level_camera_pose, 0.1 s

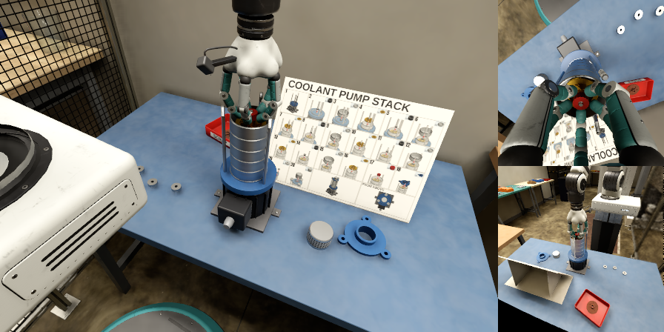R 14 291 477, 0 100 0, 29 0 96, 30, tips 0 -23 146, 22 -7 146, 13 19 146, -14 19 146, -22 -7 146. Base. Camera 584, 2 68 73, 100 -3 0
R504573369500600500529500596030t500500500i500500500m500500500r500500500l500500500 B500500500

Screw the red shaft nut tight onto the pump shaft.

R504573369500600500484500599030m500499500l500501500
